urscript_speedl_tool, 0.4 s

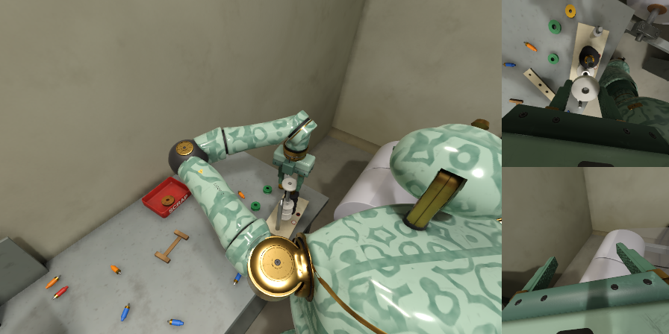R 582 587 701, 10 34 93, 99 -2 -10, 110. L 126 595 547, 0 100 -1, 86 0 -51, 49. Base. Camera 1594, 0 69 72, 100 -1 0

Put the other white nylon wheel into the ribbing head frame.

speedl(in_tool([0.000, 0.000, 0.000, 0.00, 0.00, 0.00]), a=5) # right
rq_move(0) # right
speedl(in_tool([0.001, 0.000, 0.018, 0.00, 0.00, 0.00]), a=5) # left
rq_move(165) # left
set_base([0.000, 0.000, 0.000])
